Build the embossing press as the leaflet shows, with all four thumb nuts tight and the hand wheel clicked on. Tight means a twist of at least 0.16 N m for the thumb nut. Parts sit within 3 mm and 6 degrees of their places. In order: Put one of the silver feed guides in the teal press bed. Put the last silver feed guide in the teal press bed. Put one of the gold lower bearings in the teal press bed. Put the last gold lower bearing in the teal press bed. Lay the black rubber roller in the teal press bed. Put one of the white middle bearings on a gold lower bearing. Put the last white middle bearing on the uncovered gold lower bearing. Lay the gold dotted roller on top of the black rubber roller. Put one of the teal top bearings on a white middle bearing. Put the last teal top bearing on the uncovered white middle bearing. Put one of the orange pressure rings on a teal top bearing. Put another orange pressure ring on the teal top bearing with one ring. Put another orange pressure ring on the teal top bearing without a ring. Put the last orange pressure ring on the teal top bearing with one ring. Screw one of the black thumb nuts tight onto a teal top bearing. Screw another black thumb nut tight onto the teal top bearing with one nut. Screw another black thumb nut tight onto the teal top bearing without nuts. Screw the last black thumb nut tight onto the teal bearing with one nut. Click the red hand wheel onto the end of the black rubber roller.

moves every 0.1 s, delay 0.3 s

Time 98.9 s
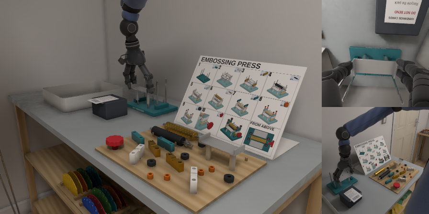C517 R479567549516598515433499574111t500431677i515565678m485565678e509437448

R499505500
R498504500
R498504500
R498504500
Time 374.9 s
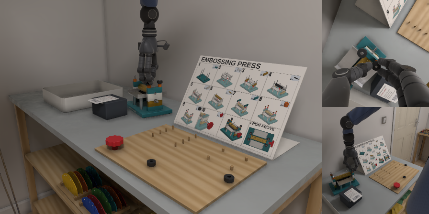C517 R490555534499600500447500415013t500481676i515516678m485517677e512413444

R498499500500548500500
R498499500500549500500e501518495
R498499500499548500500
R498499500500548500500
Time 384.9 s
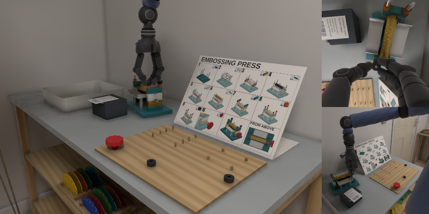C517 R489555534500600500582500557013t500481677i515516678m485517677e512448431

R500495500500483500500t500499500i500502500m500502500e503480506
R500493500500468500500t500498500i500503500m500503500e503481504
R499494500500460500500t500497500i500504500m500504500e502484503
R499496500500456500500i500503500e501487504
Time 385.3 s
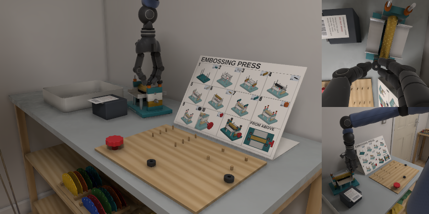C517 R489555534500600500575500566016t500479677i515517678m485517678e513443433

R499498500500454500500i500503500m500501500e501488503
R499498500500453500500t500499499i500502500m500501500
R499499500500452500500i500502500m500501500
R500498500500452500500e501485503
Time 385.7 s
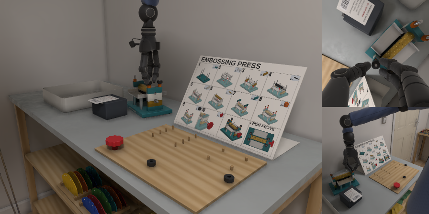C517 R490554534500600500510500600022t500476677i515521678m485521678e514436434

R500498500500453500500
R499498500500453500500m500501500
R499499501500452500500e499485507
R499499501500453500500
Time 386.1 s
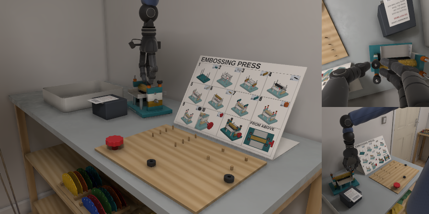C517 R490553534500600500448500585024t500476676i515522678m485522678e514429436

R499498501500456500500
R498499500500459500500
R499498501500458500500
R499498501500455500500
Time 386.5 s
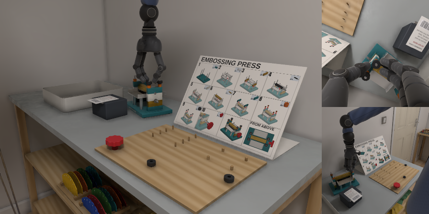C517 R490554534500600500405500530024t500476676i515522678m485522678e514423439

R499498500500452500500
R498498501501450500500
R498499501500450500500
R498498501500451500500
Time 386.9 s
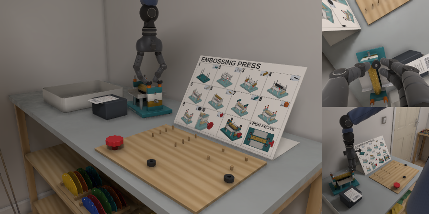C517 R490553534500600500408500462024t500476676i515522678m485523678e513417441

R498498501500451500500e495482511
R498498500500451500500
R498498500500451500500
R498498500500451500500e493482513
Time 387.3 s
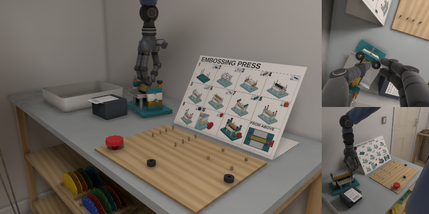C517 R490554534500600500460500408024t500476676i515522678m485523678e511409446

R498499500500450500500
R498498500500450501500
R498498499500451501500e491482513
R498498500501451500500
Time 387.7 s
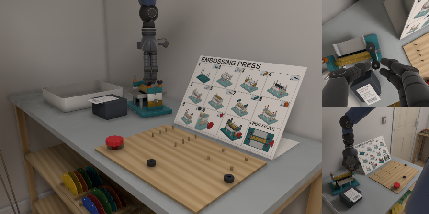C517 R490554534500600500544500410024t500476676i515522678m485523678e508400451

R498498500501449500500
R498498499500452500500
R499498500500471500500
R498499500500491500500
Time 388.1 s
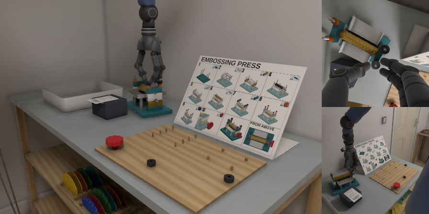C517 R489553534500600500594500467024t500476676i515522678m485523678e504391457

hold
hold
R499501500t500504500i500496500m500497500
R498504500500501500500i500495500m500496500e504513498
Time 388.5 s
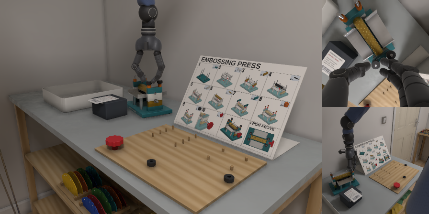C517 R489554534500600500599500483024t500476676i515522678m485523678e502388459

R498504501500505500500t500504500i500495500m500496500e509521491
R499502501500513500500t500499500i500495500m500496500e513530485
R499500500500529500500t500499500i500495500m500496500e515533480
R499499500500544499500i500495500m500501500
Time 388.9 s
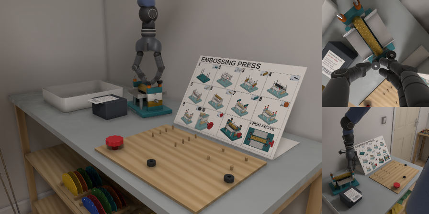C517 R489555534500600500598500480017t500479676i515518678m485519678e504392457

R499499500500550499500t500505499i500497499m500497499
R498499501500550500500t500517494i500490496m500489496
R498500501500550500500t500527487i500482491m500480491
R499499500499550500500t500529485i500479489m500477490
